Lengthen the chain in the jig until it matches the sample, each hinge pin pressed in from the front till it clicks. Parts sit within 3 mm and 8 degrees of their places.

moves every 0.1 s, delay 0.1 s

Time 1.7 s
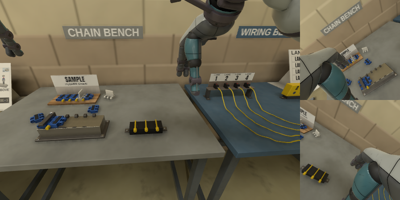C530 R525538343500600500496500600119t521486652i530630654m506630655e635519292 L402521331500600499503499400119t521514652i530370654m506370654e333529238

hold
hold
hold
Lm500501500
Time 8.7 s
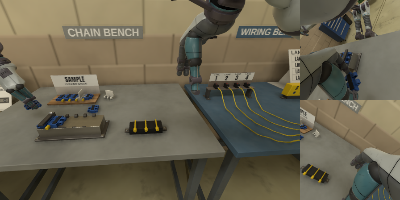C530 R525538343499600500496500600119t521486652i530630654m506630655e635519292 L366579375515596522418499558033t522480653i522407654m509446585e350541276

L520484492501473498500m500500496
L520493492501473498500
L521497492501473498500e481502465
L521499492501473498500m500498498e483499466
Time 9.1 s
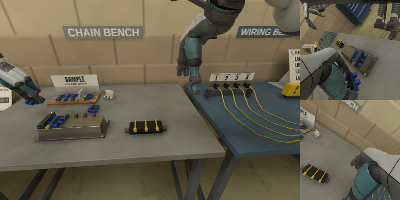C530 R525538343499600500496500600119t521486652i530630654m506630655e635519292 L374573372505596526403499522033t522480653i522407654m509446580e341541262

L521499492501473499500
L521501492501473499500
L521500493501473498500
L521500494501473498500
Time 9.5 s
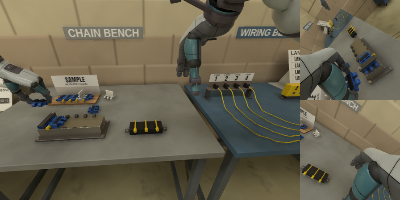C530 R525538343499600500496500600119t521486652i530630654m506630655e635519292 L383573369494596526402498483034t522480653i522407654m509444579e335541249

L521500493501473499500
L521500493501473499500
L521499493502473499500e496496488
L521500494501474500500e498495494
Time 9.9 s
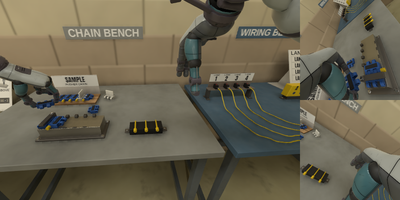C530 R525538343500600500496500600119t521486652i530630654m506630655e635519292 L391574366485596522416499446034t522480653i522407654m509444579e333541242

L521499494501474500500e499494499
L521500494501473500500
L520499494501473500500
L520500494501473500500
